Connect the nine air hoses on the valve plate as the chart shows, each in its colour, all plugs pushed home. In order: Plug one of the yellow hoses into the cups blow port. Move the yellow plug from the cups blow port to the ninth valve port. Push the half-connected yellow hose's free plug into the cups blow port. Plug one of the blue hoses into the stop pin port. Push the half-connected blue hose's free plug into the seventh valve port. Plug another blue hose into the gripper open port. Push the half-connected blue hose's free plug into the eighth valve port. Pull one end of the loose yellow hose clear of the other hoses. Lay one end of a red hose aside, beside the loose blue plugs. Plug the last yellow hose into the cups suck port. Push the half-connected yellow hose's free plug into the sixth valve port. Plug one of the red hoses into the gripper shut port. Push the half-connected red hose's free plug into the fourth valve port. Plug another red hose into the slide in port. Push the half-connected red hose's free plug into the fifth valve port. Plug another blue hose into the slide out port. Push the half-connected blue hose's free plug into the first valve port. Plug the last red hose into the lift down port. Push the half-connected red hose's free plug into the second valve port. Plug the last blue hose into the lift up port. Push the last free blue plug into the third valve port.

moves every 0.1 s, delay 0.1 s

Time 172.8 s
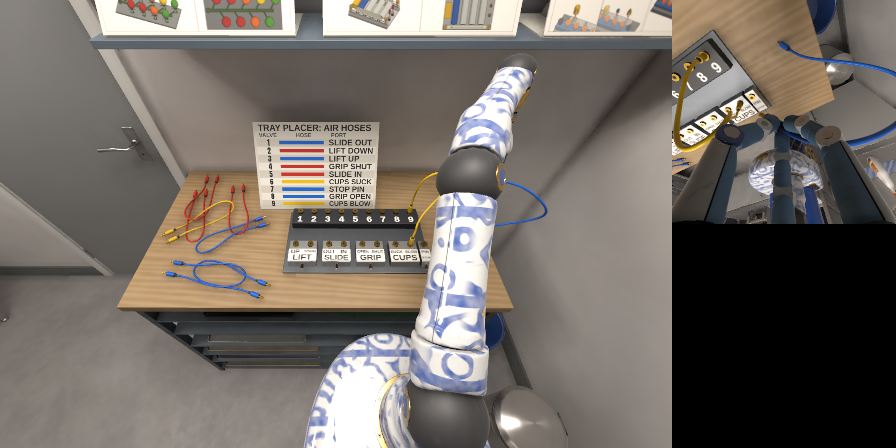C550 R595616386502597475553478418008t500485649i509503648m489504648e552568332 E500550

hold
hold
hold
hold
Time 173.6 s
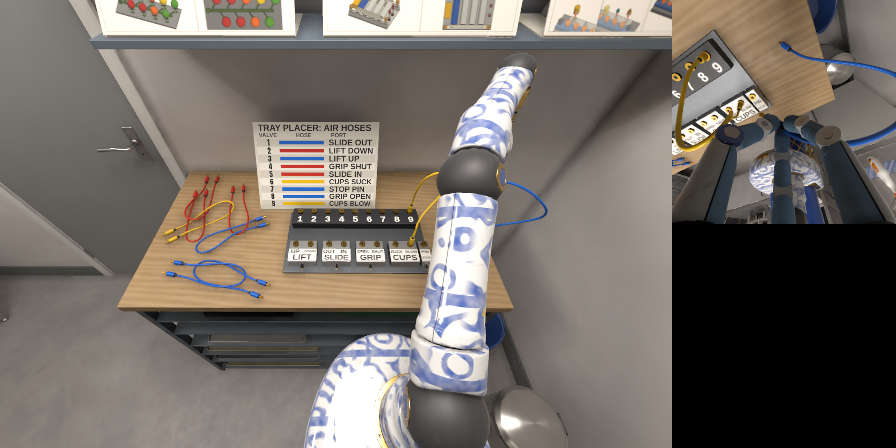C550 R595616386501597475553478418008t500486649i509503648m489504648e552568332 E500550

R496525486514508500500
R493530479518510501500
R494532479520511502500
R494536479519512502500
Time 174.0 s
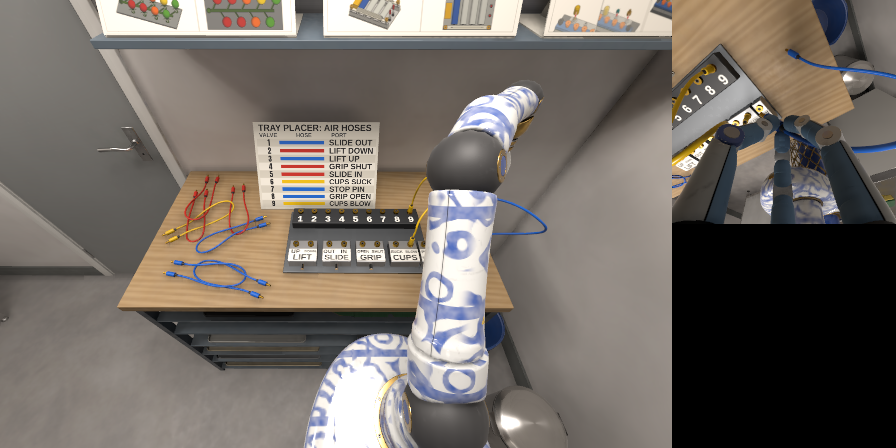C550 R593629380497600498542500409008t500486648i509503648m489504648e541552320 E500550

R493539480518512502500e491478474
R493541485514511502500t500508496i499503499m508501497
R494542491510509502500t500512494i500505499m511501496
R495543495505507501500t500515493i500506500m513501495
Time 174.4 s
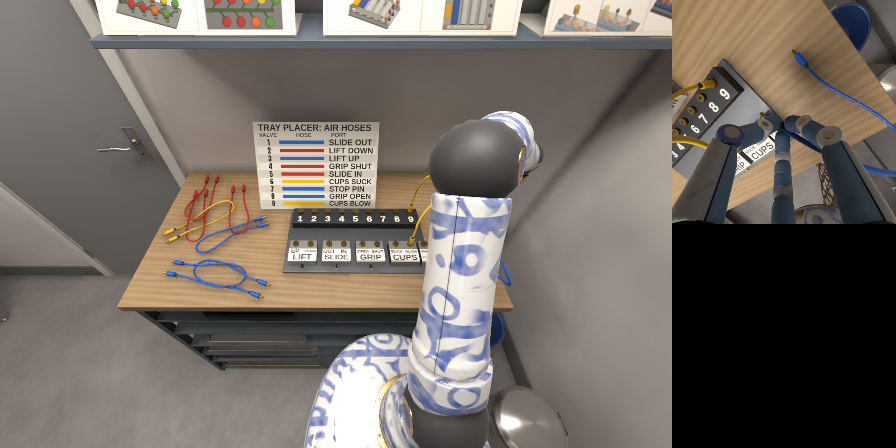C550 R590646374495598520526520406007t500490646i511506649m491507648e539546313 E500550

R496543498502506500500t500512494i496504498
R497544499499505500500t500506498i491499496m509495495
R499544500498505500500t500497503m507491495
R499539500498505499500
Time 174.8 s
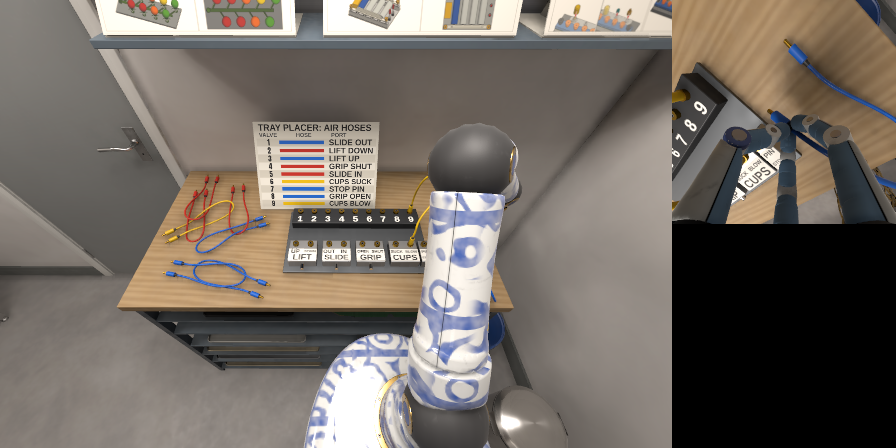C550 R589665373497598520519520404003t500498643i513509649m493509648e541552320 E500550

R500529501499504499500
R500517501t500490503m501494498
Rm501495498
Rm500498499
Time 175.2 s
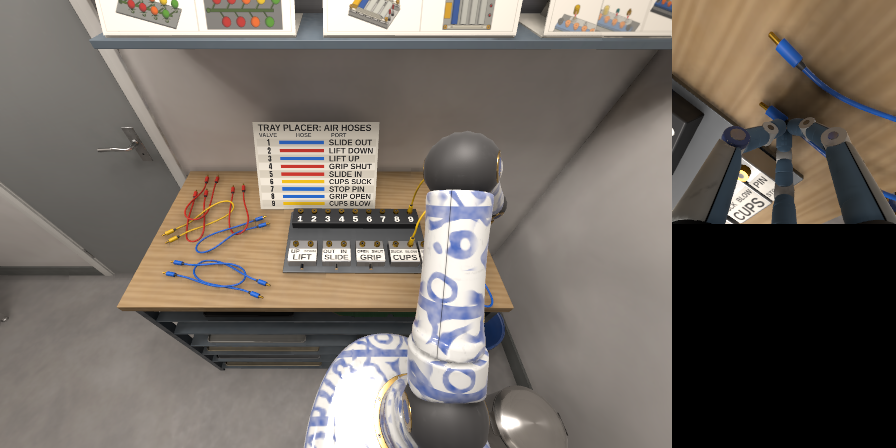C550 R589673373498598519515519403003t500489647i506508646m492502646e542557324 E500550

Rt500499500m501501500
R500500500t500503499
Rm501502500
hold
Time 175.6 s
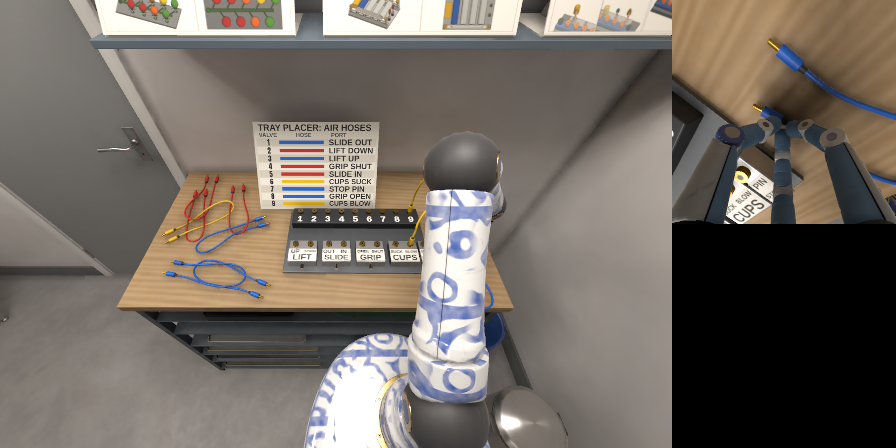C550 R589673373498598519515519403003t500489647i505508646m492503647e542557325 E500550

hold
Rm501501500
hold
R500500502
R500501503500501500500
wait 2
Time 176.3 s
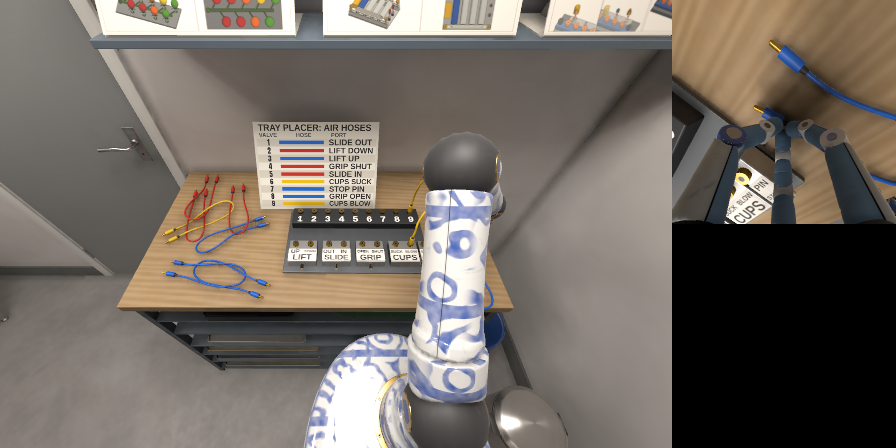C550 R589674374498598519515519403003t500490647i505508646m492503647e542557325 E500550

hold
Rt500496500i506500501m496504500
Rt500491500i511503501m491506500
Rt500486500i516505501m487509500
Rt500484500i517507500m485509500
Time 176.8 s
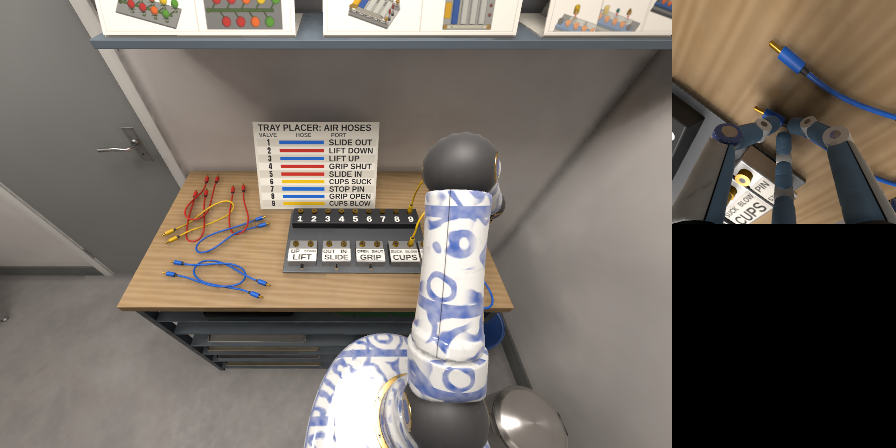C550 R589673374498598519515519403018t500482647i514510647m485508647e542557325 E500550

Rt500488500
Rm493504500
hold
hold
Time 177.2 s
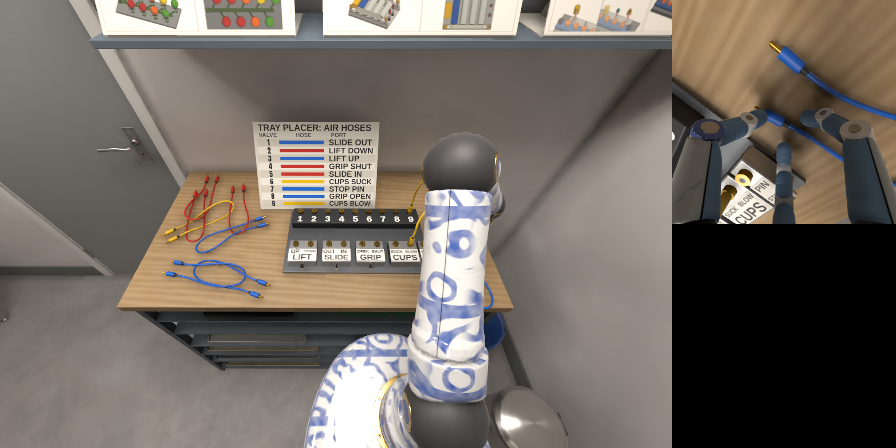C550 R589673374498598519515519403044t500470647i526515646m474515647e542557325 E500550

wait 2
R501481504492494499500t500505500i496498500m504498500
R504464510485489498500
R511468521487491497500t500505500i496498500m504497500
R518484531492495498500t500501500i499499500m501499500
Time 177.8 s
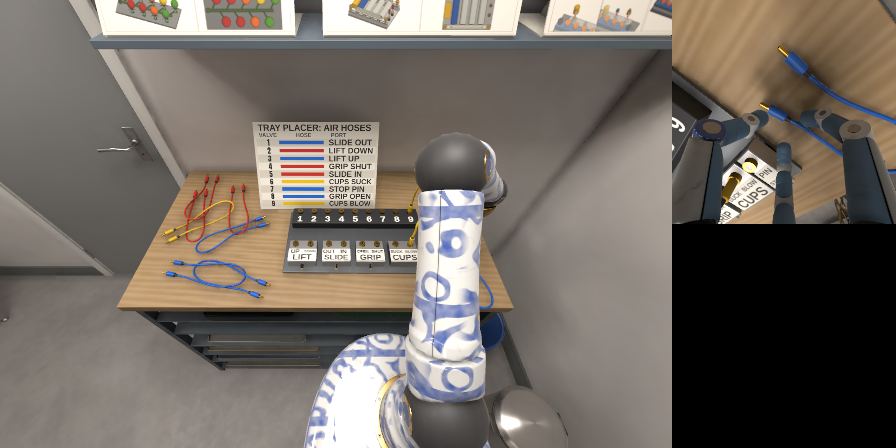C550 R590664377499600506524507403037t500474647i523514647m477513647e539560328 E500550

R518494531t500509497i490494496m511494496
R513497523t500502500i498499500m502499500
R506497512t500507498i492495497m508495497
Rt500497502i503501502m497502502
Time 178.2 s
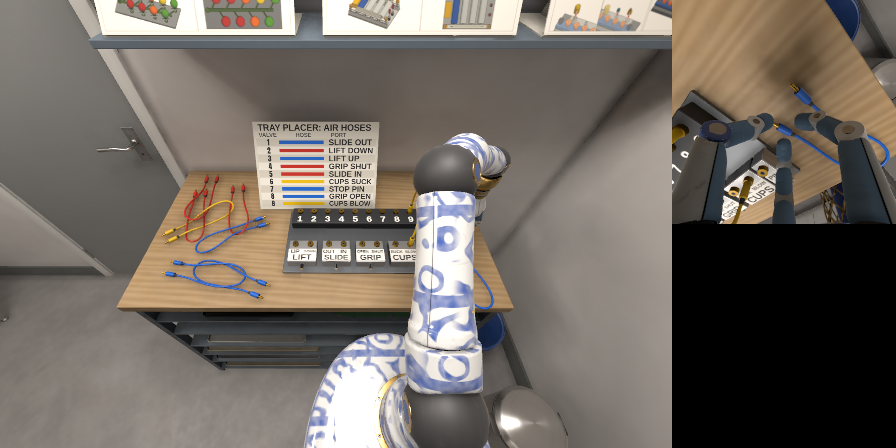C550 R596661388500600501527501404025t500479646i518510645m483510645e543568333 E500550

Rt500498501
R500500500
R500496500
R500474501t500499500
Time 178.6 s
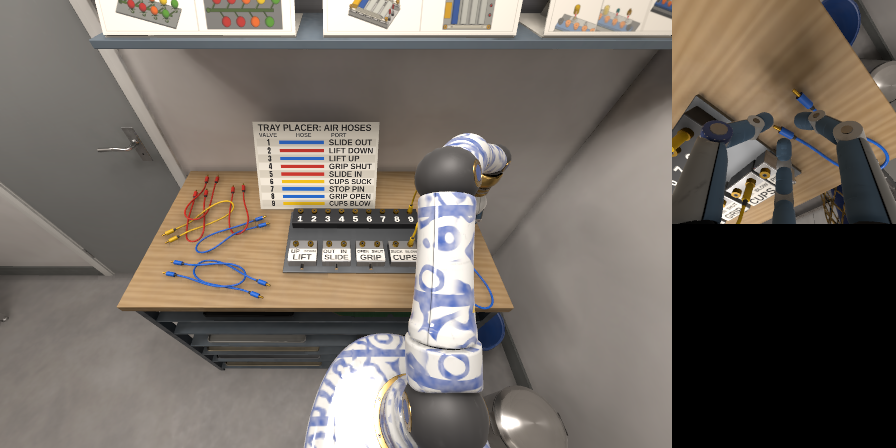C550 R596661388500600502527502404029t500478647i520511646m481511647e543567333 E500550

R500450500
R500439494500503500500
R501445487500506500500
R503481479499511500500
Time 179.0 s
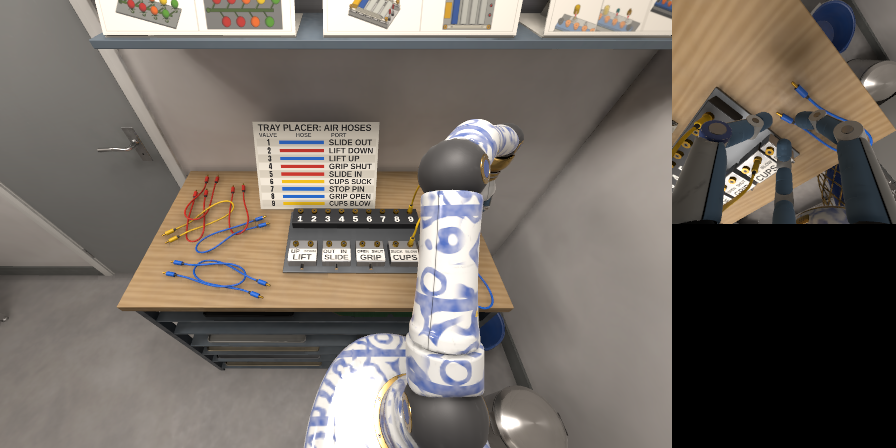C550 R596641387500600503524503403030t500477647i520511647m480511647e541558326 E500550

R505522475499513500500
R503549483499510500500
R500556493
R499548498
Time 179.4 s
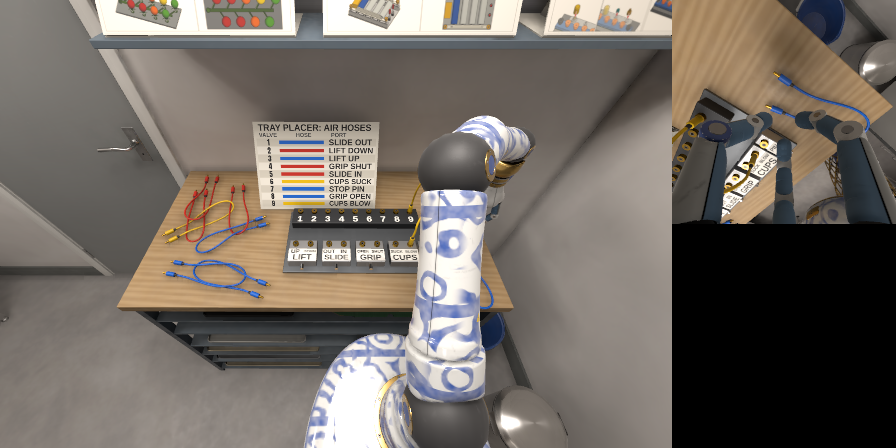C550 R598651379500600502510502400030t500477647i520511647m480512647e540560328 E500550

R499536499
R499519499
hold
hold
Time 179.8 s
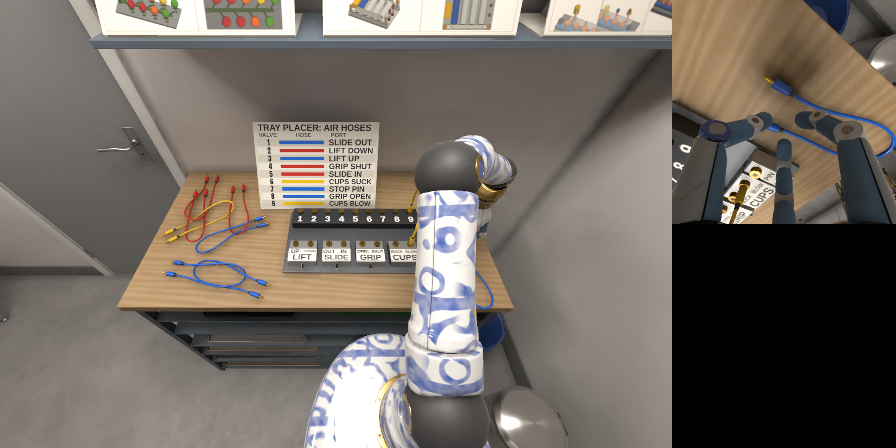C550 R597664379501600502510501400030t500477647i520511647m480512647e541564330 E500550

hold
Rt500488500i495498500m505497500
Rt500478500
Rt500478500
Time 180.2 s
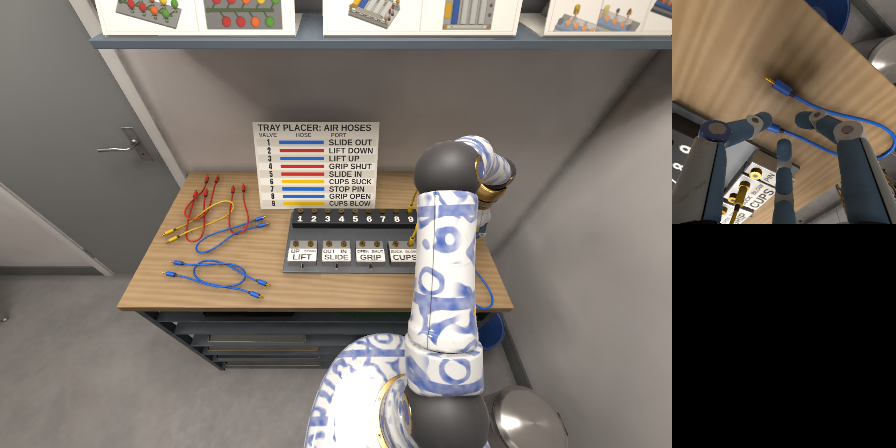C550 R597664379501600502510502400031t500471647i519510647m482511647e541564330 E500550

Rt500484500
hold
Rt500497500
hold
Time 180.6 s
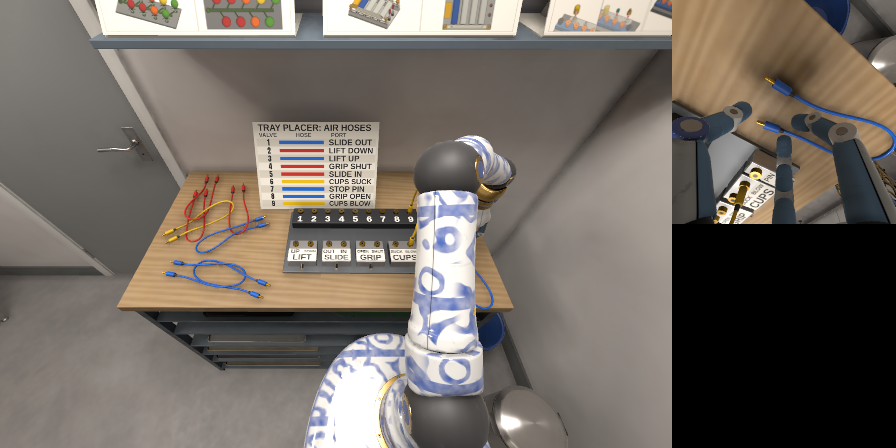C550 R597664379501600502510502400040t500451647i515509647m485509647e541564330 E500550

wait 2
R509507500500502500500
R517514500500503500500
R517521500500503501500
R510522500e508515509
